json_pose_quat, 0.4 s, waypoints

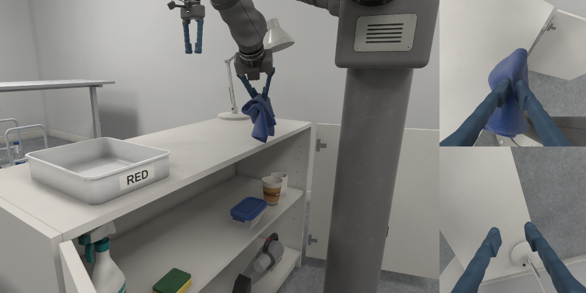R 654 -269 1096, 0 0 -100, 93 -37 0, 40. L 313 -31 944, 3 -70 -72, -99 -13 9, 7. Camera 84 878 1035, 36 -90 -26, -93 -37 0
{"right": {"position": [0.654, -0.269, 1.096], "rotation": [0.001, -0.828, -0.560, 0.001], "gripper": 0.040}, "left": {"position": [0.313, -0.031, 0.944], "rotation": [0.277, 0.708, -0.597, 0.255], "gripper": 0.007}}

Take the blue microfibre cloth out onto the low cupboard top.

{"left": {"position": [0.386, -0.094, 0.963], "rotation": [0.273, 0.858, -0.326, 0.290], "gripper": 0.005}}
